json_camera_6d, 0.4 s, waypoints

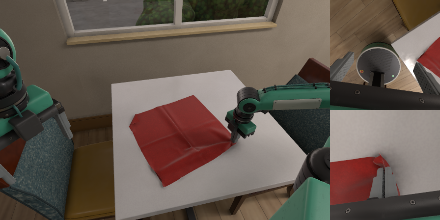R 286 120 821, 1 74 67, 44 60 -66, 2. L -240 82 381, 0 74 67, 54 -56 63, 110. Camera 1428, 0 -74 -67
{"right": {"position": [0.286, 0.120, 0.821], "rotation": [0.896, -0.304, 0.324, 0.444, 0.601, -0.665], "gripper": 0.002}, "left": {"position": [-0.240, 0.082, 0.381], "rotation": [-0.843, -0.359, 0.401, 0.539, -0.563, 0.627], "gripper": 0.110}}

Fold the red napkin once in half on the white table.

{"right": {"position": [0.291, 0.136, 0.824], "rotation": [0.899, -0.297, 0.321, 0.437, 0.627, -0.645], "gripper": 0.030}, "left": {"position": [-0.240, 0.082, 0.381], "rotation": [-0.843, -0.360, 0.401, 0.538, -0.564, 0.626], "gripper": 0.110}}
